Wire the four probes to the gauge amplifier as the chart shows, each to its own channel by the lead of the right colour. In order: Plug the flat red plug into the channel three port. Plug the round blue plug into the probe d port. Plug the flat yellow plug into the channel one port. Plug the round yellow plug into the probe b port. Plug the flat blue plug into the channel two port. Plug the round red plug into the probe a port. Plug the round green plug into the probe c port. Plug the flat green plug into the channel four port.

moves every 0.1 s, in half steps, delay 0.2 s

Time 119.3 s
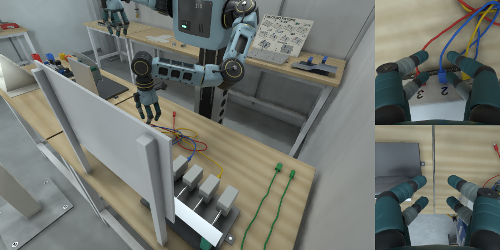C540 R425554472499600500580500441029t519477631i519522631m481523631r481477631e406517544 L467615400500600499558499418025t518521631i519479631m481479631r481521631e542573409

L516492525500546500500
L516494525500546500500
L517498523500546500500
L516500522501546499500
L516500525501546499500
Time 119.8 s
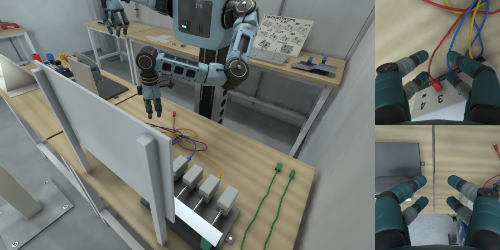C540 R425554471499600500580500441029t519477631i519522631m481523631r481477631e406517544 L470613404499600498529499404025t518521631i519479631m481479631r481521631e546572407

L514500523500546500500
L516500522500546500500
L517500523500546500500
L517500523501546499500
L517502523501544499500
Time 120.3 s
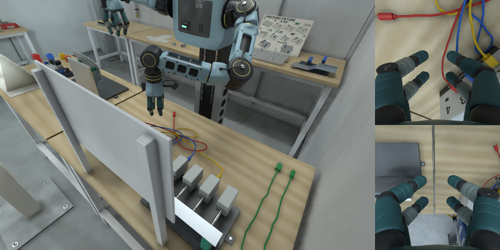C540 R425554471499600500580500441029t519477631i519522631m481523631r481477631e406517544 L473614409499600499494499400025t518521631i519479631m481479631r481521631e549571406

L517502523500544500500
L517500523500546500500
L517500523500546500500
L516500522500546500500
L516502522500546500500
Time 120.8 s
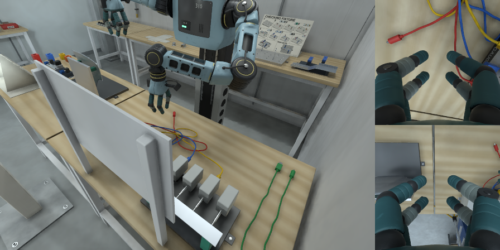C540 R425554471499600500580500441029t519477631i519522631m481523631r481477631e406517544 L477614414499600499458499409025t518521631i519479631m481479631r481521631e551571405

L517502523501546499500
L516504525501546499500
L516504525500546500500
L519506524500546500500
L521506524500546500500
